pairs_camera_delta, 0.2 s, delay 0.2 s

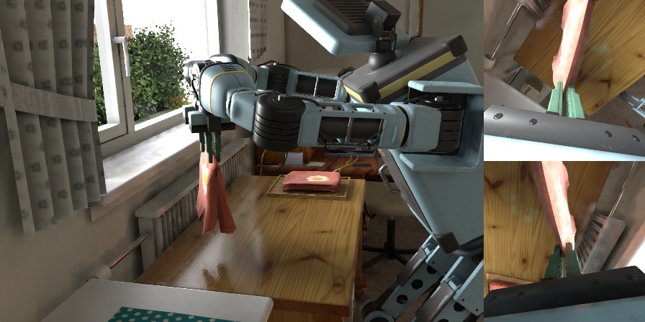R -101 -39 1373, 5 97 24, -97 10 -21, 7. L -72 -8 1246, 4 96 27, 98 -9 20, 8. Base. Camera 586, -5 -97 -25

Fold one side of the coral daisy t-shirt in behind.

R: position x=-6 y=-9 z=+16 rotation rx=+0.3 ry=+7.5 rz=+1.9 grip=-2 | L: position x=-24 y=-8 z=+13 rotation rx=+0.3 ry=+7.1 rz=+2.0 grip=-2
